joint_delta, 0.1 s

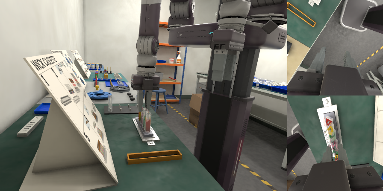R joints -27 67 10 101 -2 2 -39, 377 -30 84, 0 0 -100, 92 -38 0, 18. L joints 1 -1 60 117 -1 4 -85, 267 192 232, 0 0 -100, -100 -8 0, 50. Torso joints 891. Base. Camera 746 456 284, -58 -78 -24, -81 59 6

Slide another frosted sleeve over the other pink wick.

R500502500498499501501515
